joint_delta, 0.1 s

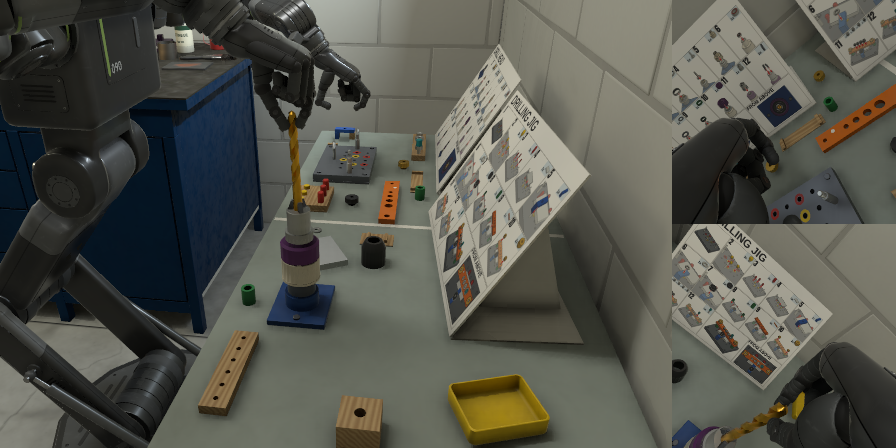R joints 125 70 -110 128 72 -65 54, 431 -254 1109, 10 1 -100, 98 15 10, 0, tips 15 36 124, 16 58 125, 6 45 63, -10 43 56, -22 42 50. L joints 76 71 -81 126 50 -68 62, 431 273 971, 0 -1 -100, -100 0 0, 33, tips 15 -14 108, 16 -80 109, 6 -44 74, -10 -41 66, -22 -40 60. Torso joints 329. Base. Camera 595 -978 1334, -13 88 -46, 99 14 -1

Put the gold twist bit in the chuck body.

R493501497502491505504499t501511497i502489496m500500500r500500501l500500500 L500500500500500500500501t500500500i500500500m500500500r500500499l500500500 B500500500
